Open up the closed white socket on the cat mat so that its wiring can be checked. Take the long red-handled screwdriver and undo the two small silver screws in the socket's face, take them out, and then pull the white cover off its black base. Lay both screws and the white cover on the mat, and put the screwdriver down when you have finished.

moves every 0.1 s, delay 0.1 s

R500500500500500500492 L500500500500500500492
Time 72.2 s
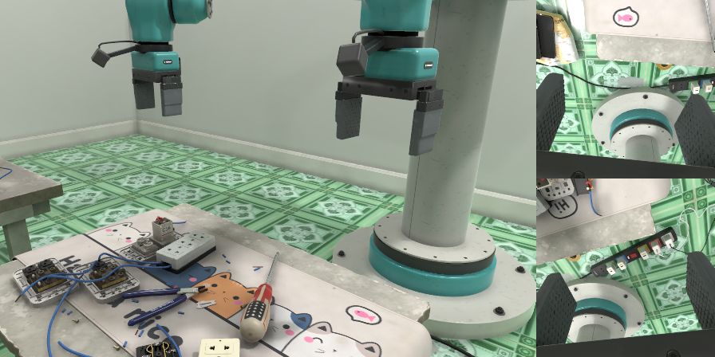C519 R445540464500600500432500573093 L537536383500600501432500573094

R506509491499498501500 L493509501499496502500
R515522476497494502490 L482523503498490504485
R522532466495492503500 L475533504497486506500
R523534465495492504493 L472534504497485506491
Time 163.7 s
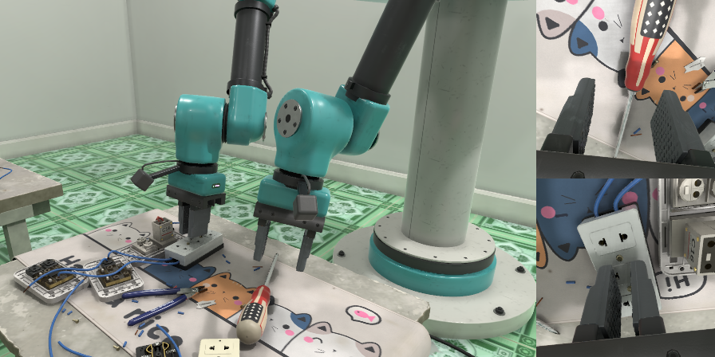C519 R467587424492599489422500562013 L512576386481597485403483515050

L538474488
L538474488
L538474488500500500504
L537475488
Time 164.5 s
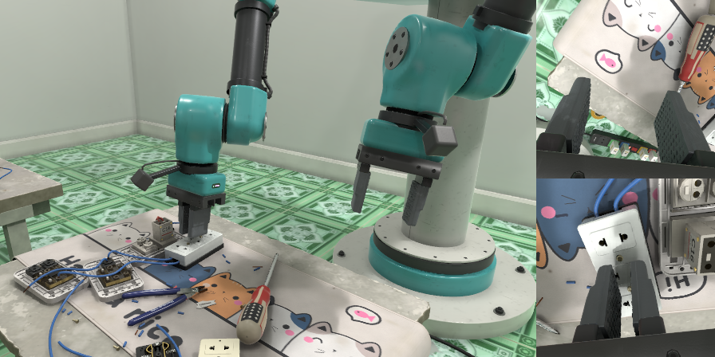C519 R467587424492599489422500562013 L541556377480597484403482516056

hold
hold
R500504501
R500508501
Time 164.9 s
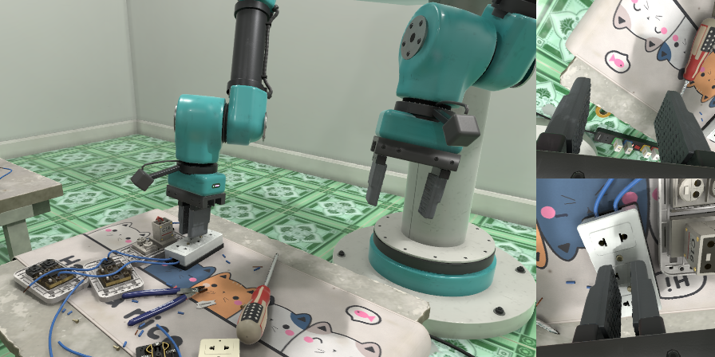C519 R467587424492599489422500562013 L542555377480597485403483516056

R500508501
R500506500500500501500
hold
hold
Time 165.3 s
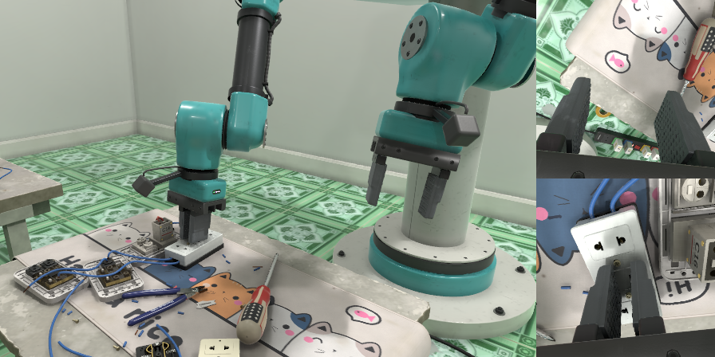C519 R467589424491599489422500562013 L542555377480597485403483516056

R500501500500500500500
R500500499
hold
hold
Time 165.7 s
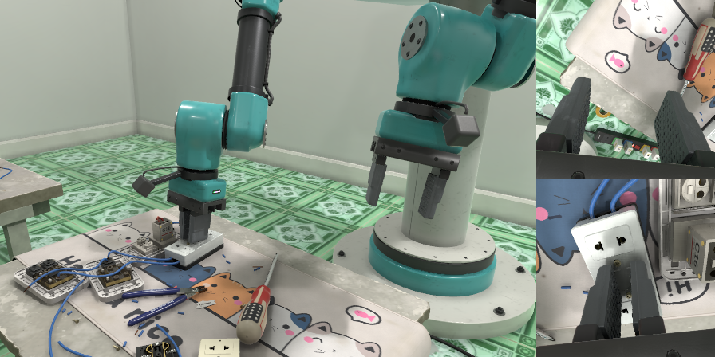C519 R467589424491599489422500562013 L542555377480597485403483516056

hold
R500501500
R500502500
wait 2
R500502500500500500495
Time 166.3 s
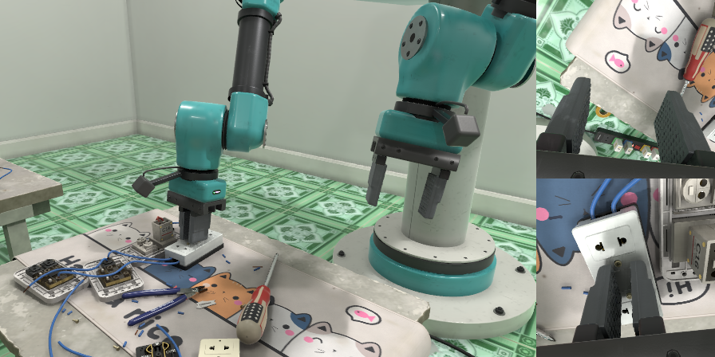C519 R467589424491599489422500562013 L542555377480597485403483516056

hold
hold
R500502500
hold
